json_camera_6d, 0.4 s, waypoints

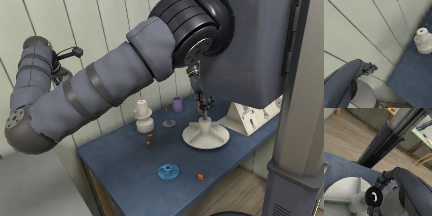R 193 -13 910, 10 90 43, 34 38 -86, 45, tips 15 15 124, 23 75 125, 6 75 125, -10 41 59, -21 40 54. L -340 -42 767, 11 89 44, 19 42 -89, 96, tips 15 12 123, 21 -106 124, 4 -106 125, -13 -107 122, -28 -104 102. Base. Camera 587, -11 -89 -44
{"right": {"position": [0.193, -0.013, 0.910], "rotation": [0.936, -0.234, 0.265, 0.338, 0.376, -0.863], "gripper": 0.045, "thumb": [0.015, 0.015, 0.124], "index": [0.023, 0.075, 0.125], "middle": [0.006, 0.075, 0.125], "ring": [-0.010, 0.041, 0.059], "little": [-0.021, 0.040, 0.054]}, "left": {"position": [-0.340, -0.042, 0.767], "rotation": [0.976, -0.179, 0.122, 0.187, 0.416, -0.890], "gripper": 0.096, "thumb": [0.015, 0.012, 0.123], "index": [0.021, -0.106, 0.124], "middle": [0.004, -0.106, 0.125], "ring": [-0.013, -0.107, 0.122], "little": [-0.028, -0.104, 0.102]}, "base": [0.000, 0.000, 0.000]}

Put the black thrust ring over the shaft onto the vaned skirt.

{"right": {"position": [0.194, -0.003, 0.916], "rotation": [0.937, -0.223, 0.270, 0.339, 0.384, -0.859], "gripper": 0.030, "thumb": [0.016, 0.021, 0.124], "index": [0.024, 0.073, 0.125], "middle": [0.006, 0.072, 0.125], "ring": [-0.010, 0.041, 0.059], "little": [-0.021, 0.040, 0.054]}, "left": {"position": [-0.339, -0.043, 0.766], "rotation": [0.976, -0.179, 0.122, 0.187, 0.416, -0.890], "gripper": 0.096, "thumb": [0.015, 0.012, 0.123], "index": [0.021, -0.106, 0.124], "middle": [0.004, -0.106, 0.125], "ring": [-0.013, -0.107, 0.122], "little": [-0.028, -0.104, 0.102]}, "base": [0.000, 0.000, 0.000]}
